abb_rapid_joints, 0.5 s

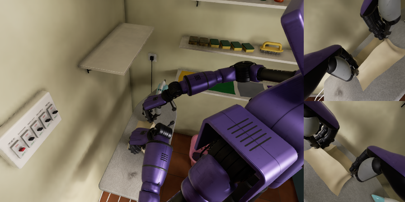R joints 69 1 -95 70 -125 43 -153, 742 233 972, 0 1 -100, 59 81 1, 0, tips 22 73 216, 37 90 220, 7 87 218, -22 88 213, -48 92 191. L joints 2 37 -28 126 -1 -92 68, 572 397 945, 0 -1 -100, -86 -50 1, 0, tips 28 -74 215, 37 -98 218, 7 -95 218, -22 -95 213, -48 -98 191. Torso joints 730. Camera -97 732 2089, 63 -37 -69, -50 -87 2
T_ROB_R: MoveAbsJ [69.2,0.6,-95.5,70.0,-125.2,42.9,-152.8], vmax, fine, tool0;
T_ROB_R: g_MoveTo 0.0;
T_ROB_R: Set_thumb [21.7,73.2,215.6];
T_ROB_R: Set_index [37.0,90.3,219.7];
T_ROB_R: Set_middle [6.7,87.4,217.9];
T_ROB_R: Set_ring [-21.9,88.1,213.0];
T_ROB_R: Set_little [-48.0,91.6,191.3];
T_ROB_L: MoveAbsJ [1.9,36.6,-28.1,125.7,-1.2,-91.7,67.8], vmax, fine, tool0;
T_ROB_L: g_MoveTo 0.0;
T_ROB_L: Set_thumb [27.9,-73.8,214.8];
T_ROB_L: Set_index [37.0,-98.4,218.3];
T_ROB_L: Set_middle [7.1,-95.1,217.8];
T_ROB_L: Set_ring [-21.9,-94.6,212.5];
T_ROB_L: Set_little [-48.1,-98.0,191.0];
Set_torso [730.3];

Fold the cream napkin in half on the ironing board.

T_ROB_R: MoveAbsJ [72.5,1.6,-94.3,73.4,-122.6,46.2,-152.4], vmax, fine, tool0;
T_ROB_R: g_MoveTo 0.1;
T_ROB_R: Set_thumb [27.2,82.9,212.8];
T_ROB_R: Set_index [35.6,80.9,216.1];
T_ROB_R: Set_middle [7.1,86.0,217.2];
T_ROB_R: Set_ring [-21.9,88.6,213.0];
T_ROB_L: MoveAbsJ [4.9,37.2,-26.0,130.5,2.2,-98.3,65.9], vmax, fine, tool0;
T_ROB_L: Set_thumb [27.8,-79.3,212.7];
T_ROB_L: Set_index [36.6,-92.5,216.3];
T_ROB_L: Set_middle [7.1,-95.3,217.6];
T_ROB_L: Set_ring [-21.9,-95.1,212.5];
T_ROB_L: Set_little [-48.0,-98.5,191.0];
